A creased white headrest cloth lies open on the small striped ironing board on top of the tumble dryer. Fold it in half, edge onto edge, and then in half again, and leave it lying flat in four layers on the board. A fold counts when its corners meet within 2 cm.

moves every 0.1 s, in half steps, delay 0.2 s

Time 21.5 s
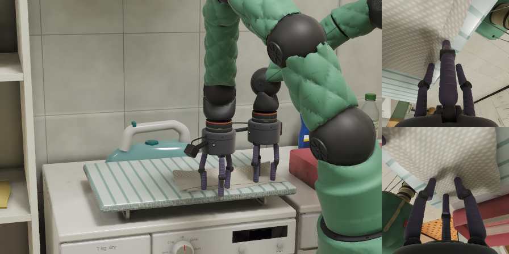C514 R546624643500600500465500594041e610514608 L516625619500600500595500470055e521499561

R511502505502488501500
R509502504
R508502503
hold
R504502501500498500500
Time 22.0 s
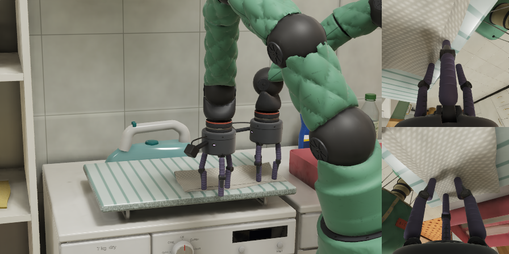C514 R548624644499600500459499591041e611514609 L516625619500600500595500470055e521499561

hold
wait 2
R504486501 L504484498
R502472501500500500504 L504466498500500500503
R491458510 L504452501
R475452519500502500513 L509448501500498500507
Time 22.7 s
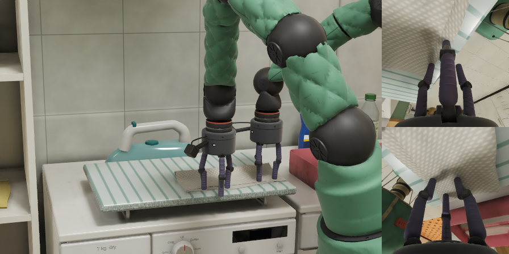C514 R548623644500600500458500591041e612513609 L516624619500600500595500470055e522498560

R451456537 L514454505
R431460552500504500514 L519460508500496500507
R419468559500504500500 L521468512500494500500
R416474557502506501511 L527474513500490500510
R418482546502506501500 L533484515500488500500
